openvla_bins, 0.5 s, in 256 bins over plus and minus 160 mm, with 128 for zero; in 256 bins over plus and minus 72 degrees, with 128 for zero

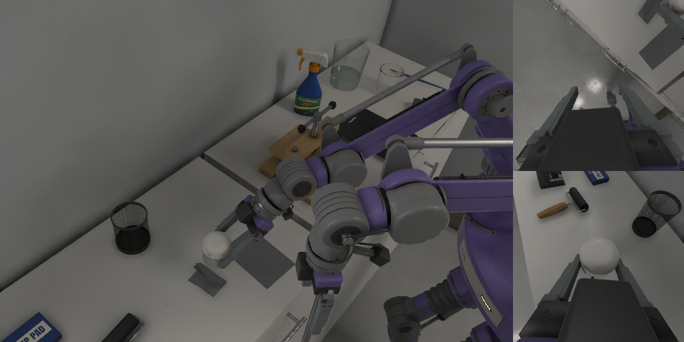R -83 173 1045, -69 66 29, -38 -67 63, 61. L 95 230 828, -8 71 70, -9 -71 70, 80. Camera 952, 8 -71 -70

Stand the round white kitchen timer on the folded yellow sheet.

114 161 136 128 128 128 157 128 128 128 128 128 128 255
